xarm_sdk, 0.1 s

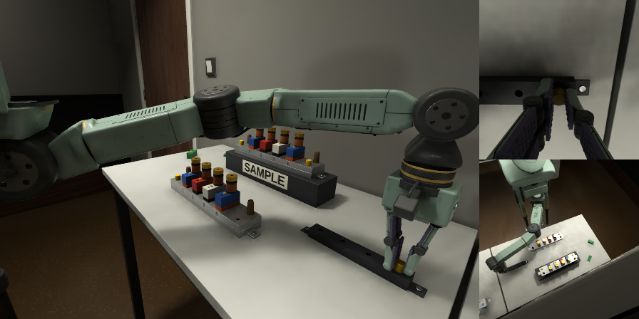R 673 -487 892, 0 0 -100, -1 -100 0, 13. Base. Camera 249 -551 1175, 63 71 -32, 75 -66 1
arm.set_servo_cartesian([673.4, -487.2, 891.9, 179.9, 0.1, -0.4])
arm.set_gripper_position(93)
base.move(0.0, 0.0, 0.0)

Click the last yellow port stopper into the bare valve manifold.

arm.set_servo_cartesian([673.4, -488.2, 902.9, 179.8, 0.1, -0.4])
arm.set_gripper_position(44)
base.move(0.1, -0.1, 0.0)
